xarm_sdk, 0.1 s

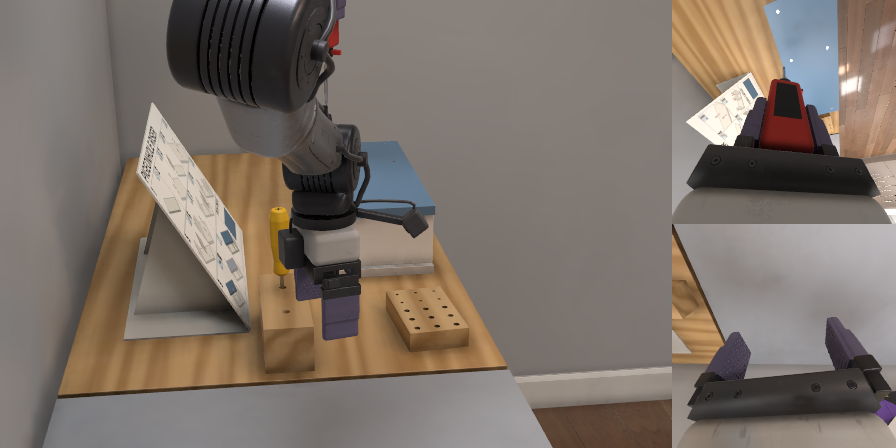R -20 -290 998, 0 0 -100, 72 -69 0, 94. L -426 453 1191, 0 1 -100, 100 9 0, 42. Base. Camera 467 -1162 1477, -45 82 -36, 88 47 -1
right.set_servo_cartesian([-20.3, -289.8, 997.6, 179.9, -0.2, 46.0])
right.set_gripper_position(850)
left.set_servo_cartesian([-426.0, 453.3, 1190.7, -179.8, -0.9, 95.2])
left.set_gripper_position(378)
base.move(0.0, 0.0, 0.0)

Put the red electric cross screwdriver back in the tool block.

right.set_servo_cartesian([-20.3, -289.4, 997.3, 179.9, -0.2, 46.1])
left.set_servo_cartesian([-402.9, 394.8, 1198.2, -180.2, -0.7, 97.7])
left.set_gripper_position(290)
